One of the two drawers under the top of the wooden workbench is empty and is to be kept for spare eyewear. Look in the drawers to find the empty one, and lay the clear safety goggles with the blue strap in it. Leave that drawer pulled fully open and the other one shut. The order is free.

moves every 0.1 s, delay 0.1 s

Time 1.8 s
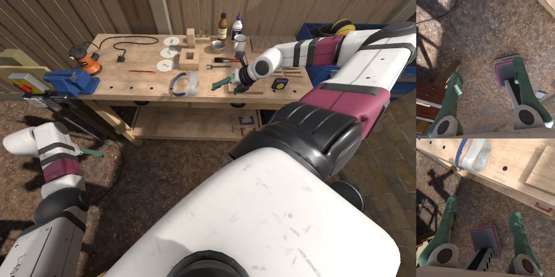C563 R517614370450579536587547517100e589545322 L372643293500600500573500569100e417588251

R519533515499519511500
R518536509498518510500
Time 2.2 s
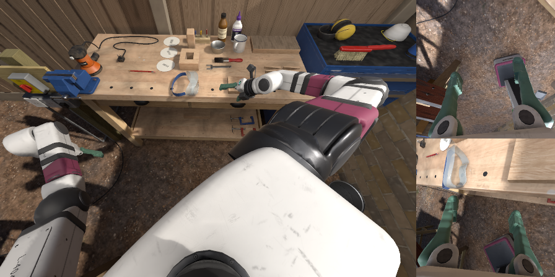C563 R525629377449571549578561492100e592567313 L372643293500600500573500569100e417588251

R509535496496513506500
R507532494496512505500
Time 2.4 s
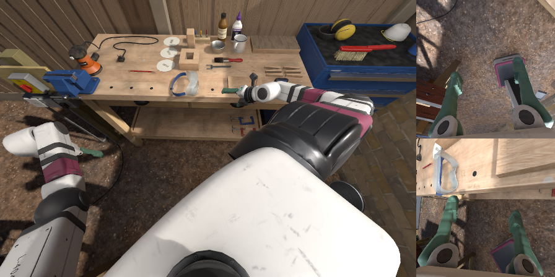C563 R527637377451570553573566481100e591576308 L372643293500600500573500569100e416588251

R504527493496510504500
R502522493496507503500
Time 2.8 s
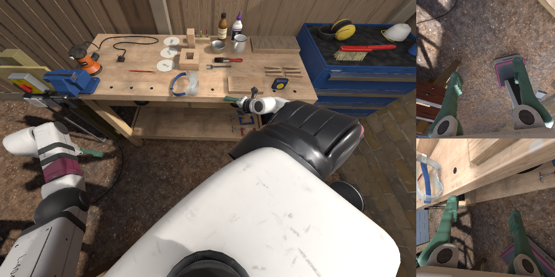C563 R529650375455570556564569466100e588586302 L372643293500600500573500569100e417588251

R501505498499501500500
hold
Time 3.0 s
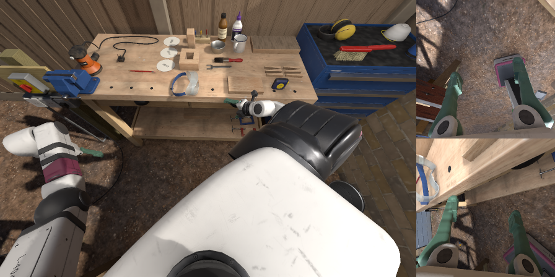C563 R530652374455570556563569464100e587589300 L372643293500600500573500569100e417588251

hold
R500500500501501500494
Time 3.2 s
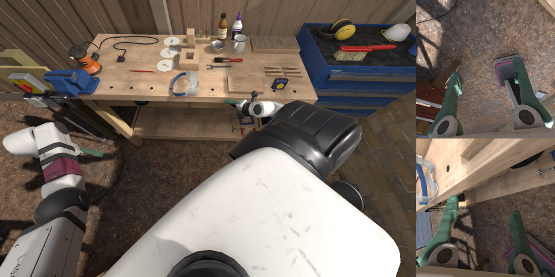C563 R530653373455570556562569463100e587589300 L372643293500600500573500569100e417588251

R502502501503504502500
R504505501506507504488
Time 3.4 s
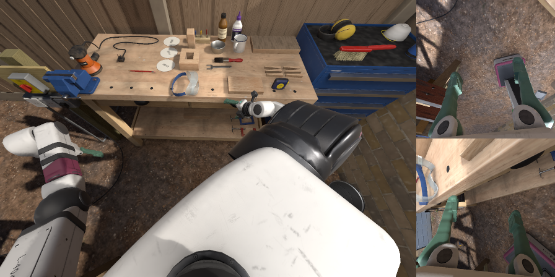C563 R530653374455570556562569464100e587589300 L372643293500600500573500569100e417588251

R507507502509510504500
R509507502511511506487
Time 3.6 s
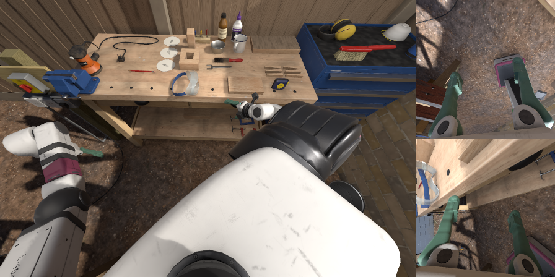C563 R530654374456566561558573463095e587591298 L372643293500600500573500569100e417588251

R509505500512511507500
R510504499512511506490
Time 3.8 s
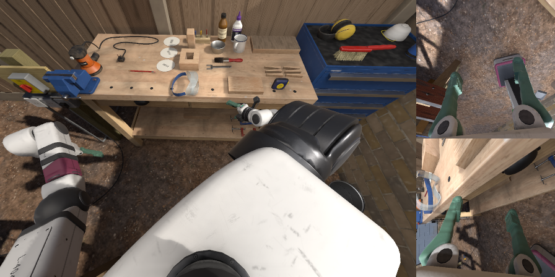C563 R532655374460559570552578465084e586593295 L372643293500600500573500569100e417588251

R511503499512511507500
R510503499511511508485
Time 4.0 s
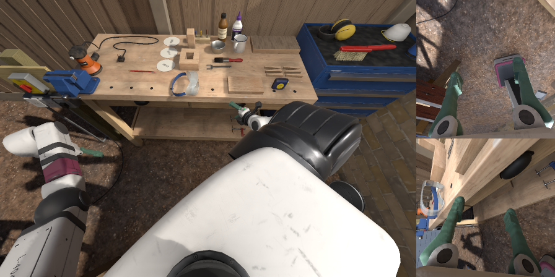C563 R534656374463550578545583468077e584597290 L372643293500600500573500569100e417588251

R509503500510511509500
R509503501509511510487
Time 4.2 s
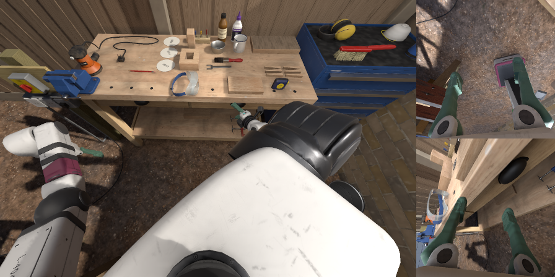C563 R537657374467541585537589472069e582599288 L372643293500600500573500569100e417588251

R508502503508511511500
R507502504508511511500
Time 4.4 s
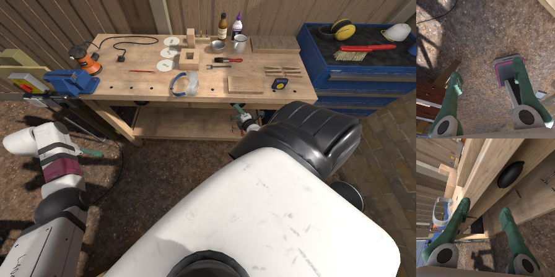C563 R539658374472532590528593476057e579602286 L372643293500600500573500569100e417588251

R505501503508511511500
R503500501507510510500
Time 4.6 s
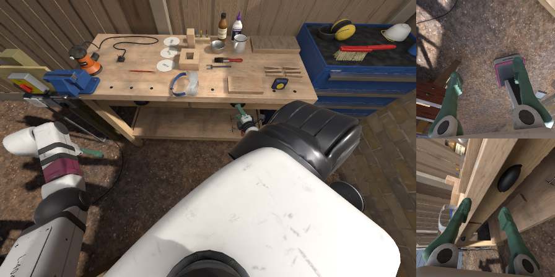C563 R540658375477524594518596480056e576605285 L372643293500600500573500569100e417588251

R502500500506508508500
R502500500504506506500
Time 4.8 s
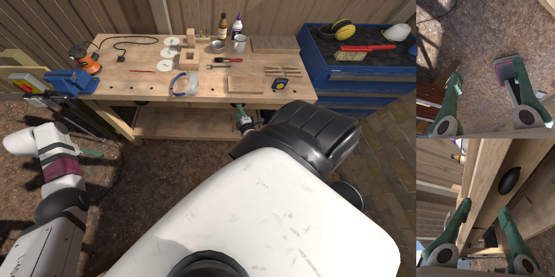C563 R541658375483517597508598484056e572607285 L372643293500600500573500569100e417588251

R500500500502503503500
R500500500
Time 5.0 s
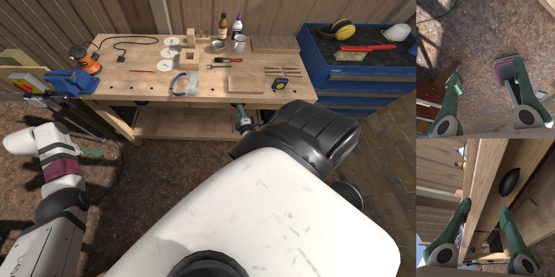C563 R541658375486513598503599487056e570609285 L372643293500600500573500569100e417588251

hold
hold
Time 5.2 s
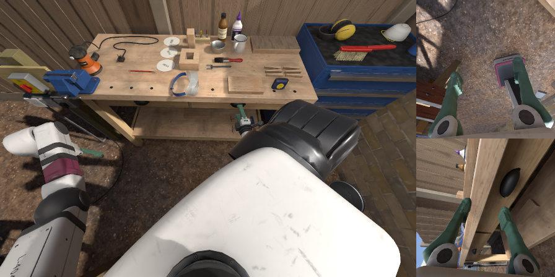C563 R541658375487512598502599488056e570609285 L372643293500600500573500569100e417588251

R500502500 L500502500
R500507500e500508500 L500507500e500508500
R500514500e501516499 L500515500e500517500
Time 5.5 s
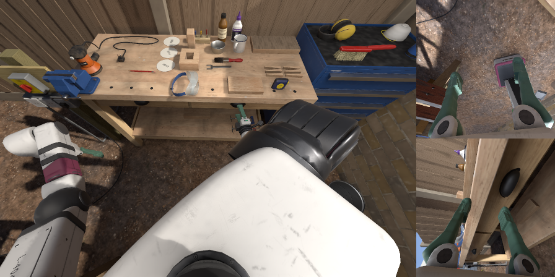C563 R541658376487512598502599488056e569609285 L372643293500600500573500569100e417588251

R500521500e499521500 L500522500e500521500
R500526500e496522502 L500525500e500520501
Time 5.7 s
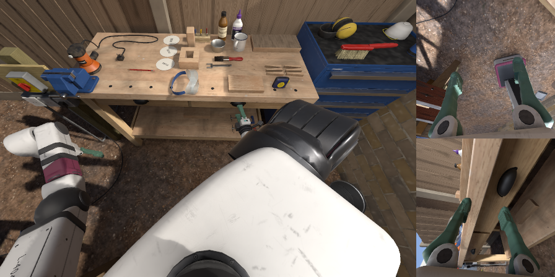C563 R541658376487512598502599488056e569609285 L372643293500600500573500569100e417588251

R500525500e496522502 L500524500e500520500
R500520500e499520500 L500520500e500520500
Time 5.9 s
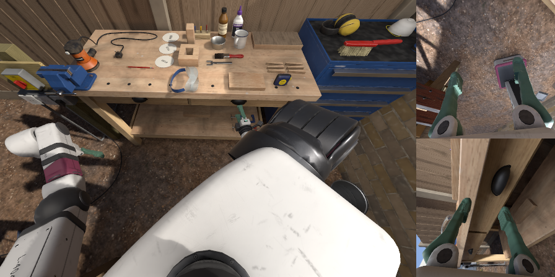C563 R541659375487512598502599488056e569609286 L372644293500600500573500569100e417588251

R500519500e500520500 L500519500e500520500
R500519499e500520499 L500519500e500520500
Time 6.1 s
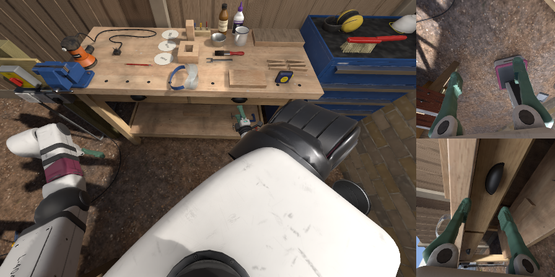C563 R541660375487512598502599488056e568609286 L372645293500600500573500569100e417588251

R500519500e500520499 L500519500e500520500
R500519500e500520499 L500519500e500520500
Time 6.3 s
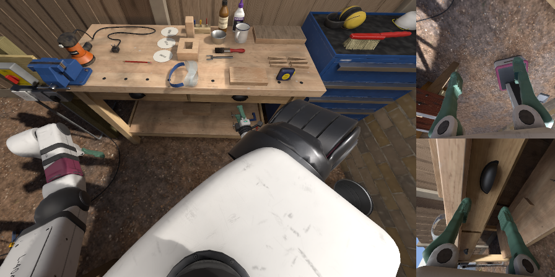C563 R541660376487512598502599488056e568609286 L372645293500600500573500569100e417588251

R500515500e502519498 L500516500e500520500
R500508500e504513497 L500508500e500515499
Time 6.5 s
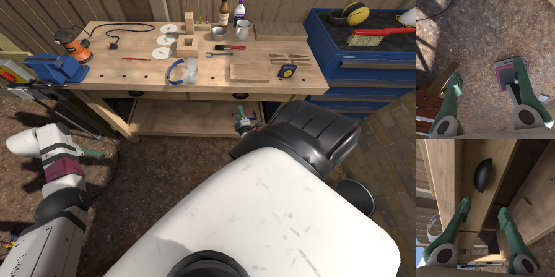C563 R541660376487512598502599488056e569609286 L372645293500600500573500569100e417588251

hold
hold
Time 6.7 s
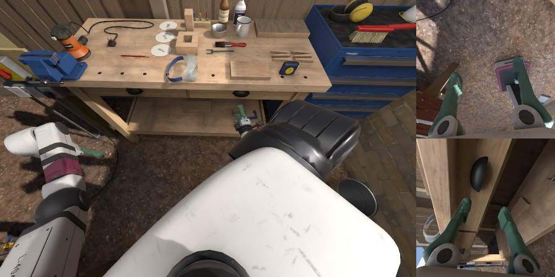C563 R541658375487512598502599488056e570609285 L372643293500600500573500569100e417588251

hold
hold
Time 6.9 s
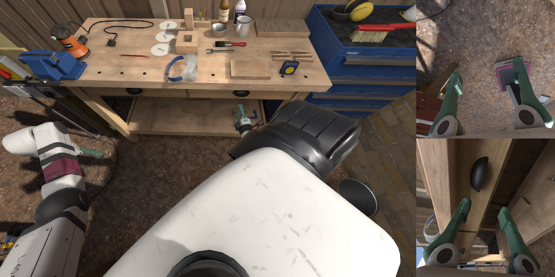C563 R541658376487512598502599488056e570609285 L372643293500600500573500569100e417588251

R501500502
R503498512
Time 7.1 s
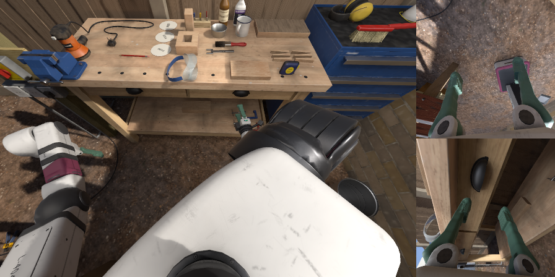C563 R541658376487512598502599488056e570609285 L372643293500600500573500569100e417588251

R505496524
R507494533500500501500
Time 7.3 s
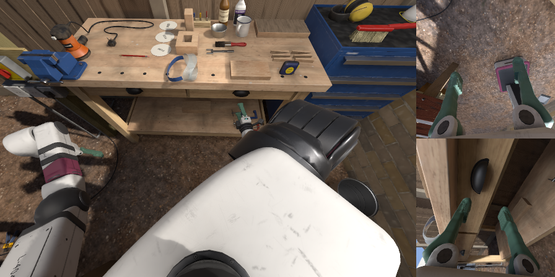C563 R542657379487512598502599488056e570608287 L372643293500600500573500569100e417588251

R508492535
R507491531
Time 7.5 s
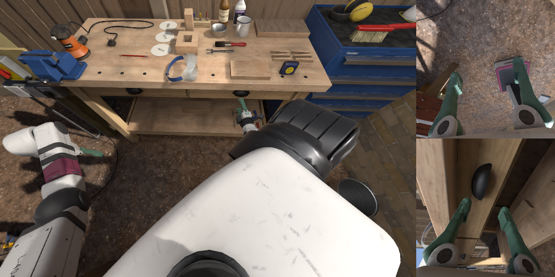C563 R544656387487512598501599488056e569607293 L372643293500600500573500569100e417588251

R505493525
R503495519
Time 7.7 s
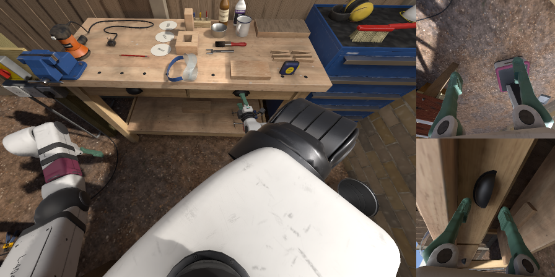C563 R545654393487512598501599488056e569606298 L372643293500600500573500569100e417588251

R501497516
R500499514
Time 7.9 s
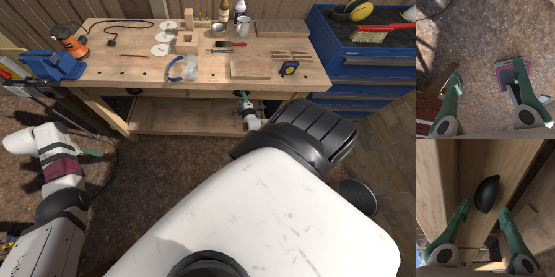C563 R546653398487512598501599488056e568605302 L372643293500600500573500569100e417588251

R501500513
R501500508
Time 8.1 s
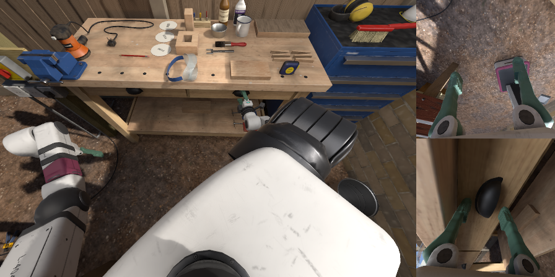C563 R546653401487512598501599488056e566604305 L372643293500600500573500569100e417588251

hold
hold
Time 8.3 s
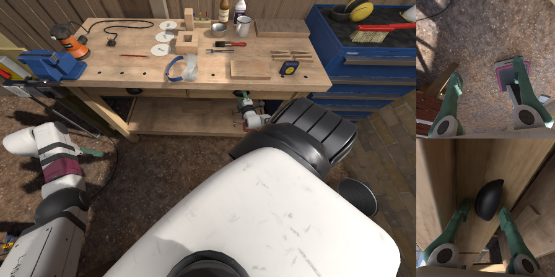C563 R546653402487512598501599488056e565604307 L372643293500600500573500569100e417588251

R500500499500500500460
R500500499500500500460
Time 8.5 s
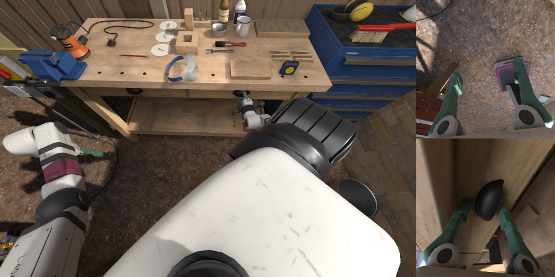C563 R546653402487512598501599488056e565604307 L372643293500600500573500569100e417588251

R500500500500500500460
R500500500500500500460
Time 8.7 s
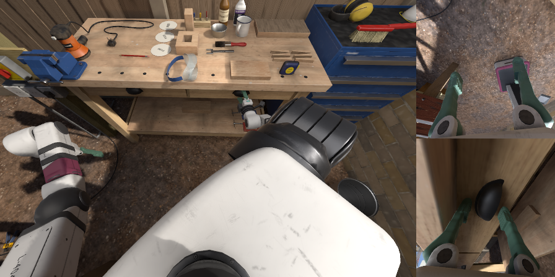C563 R546653402487512598501599488052e565604307 L372643293500600500573500569100e417588251

R500500500500500500460
R500500500500500500460
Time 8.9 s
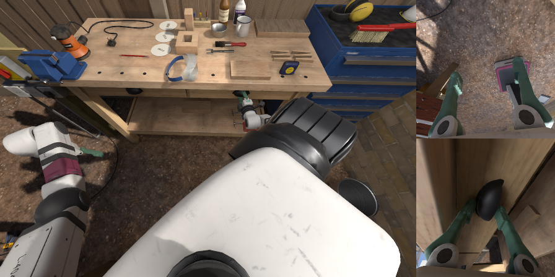C563 R546653402487512598501599488036e565604307 L372643293500600500573500569100e417588251

hold
hold
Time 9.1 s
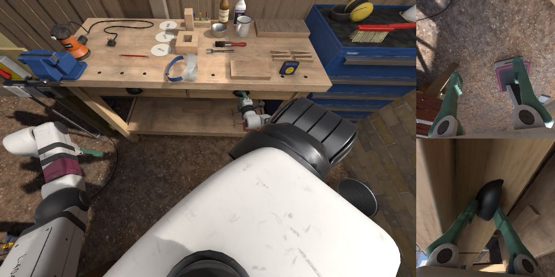C563 R546653402487512598501599488030e565604307 L372643293500600500573500569100e417588251

hold
hold
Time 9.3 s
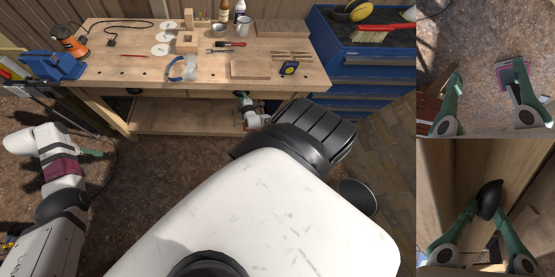C563 R546653402487512598501599488030e565604307 L372643293500600500573500569100e417588251

hold
hold
R499499491
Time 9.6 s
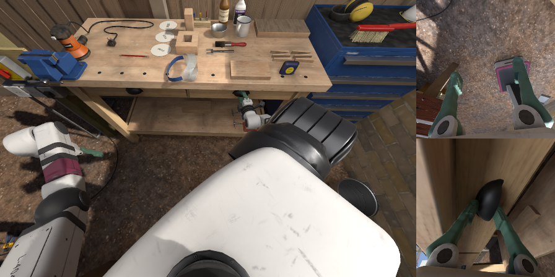C563 R546653402487512598501599488030e565604307 L372643293500600500573500569100e417588251

R499499476
R498499458
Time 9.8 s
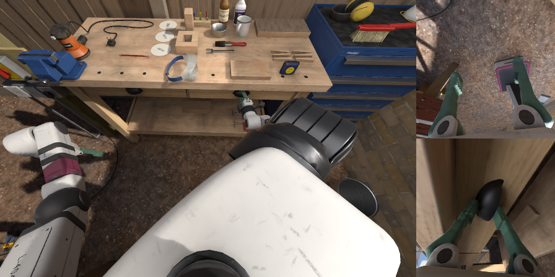C563 R546653400487512598501599488030e566604305 L372643292500600500573500569100e417588250

R498499442
R498499437
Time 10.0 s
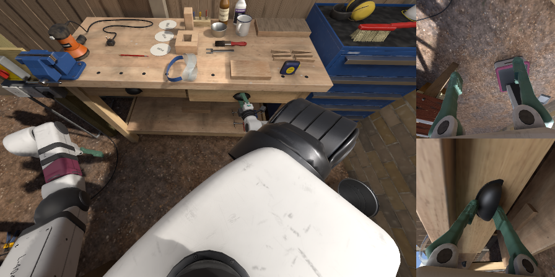C563 R545653390487512598501599488030e569605297 L372643292500600499573500569100e416588249

R498500441
R498500446
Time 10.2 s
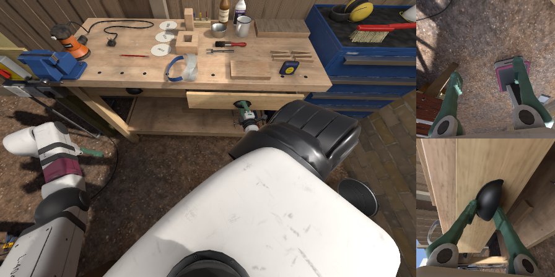C563 R545653378487512598501599488030e574606288 L372643293500600500573500569100e417588251

R498500447
R498500445
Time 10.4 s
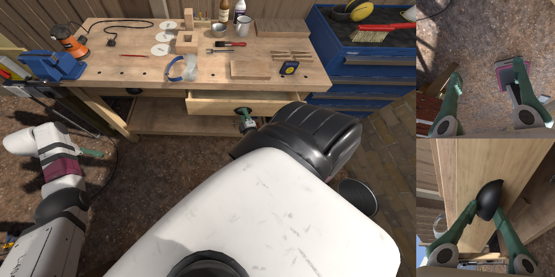C563 R545653366487512598501599488030e576606277 L372643292500600500573500569100e416588250

R498500443
R498500444
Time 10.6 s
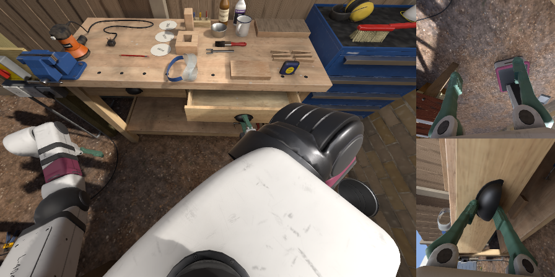C563 R545653354487512598501599488029e577605268 L372643293500600500573500569100e417588250

R499500445
R499499446
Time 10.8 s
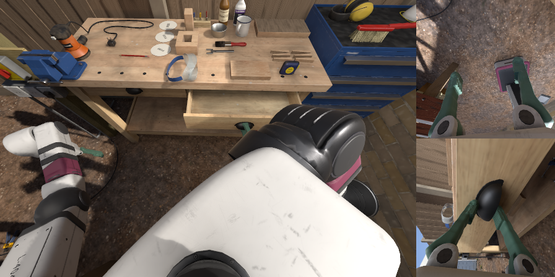C563 R544653342487512598501599488029e576603258 L372643293500600500573500569100e417588251

R499499446
R499499447
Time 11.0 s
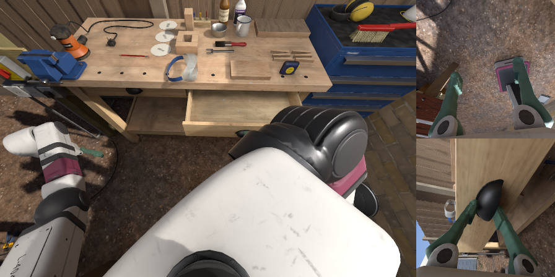C563 R544653330487512598501599488029e575600249 L372643292500600500573500569100e417588250

R499499449
R499499456
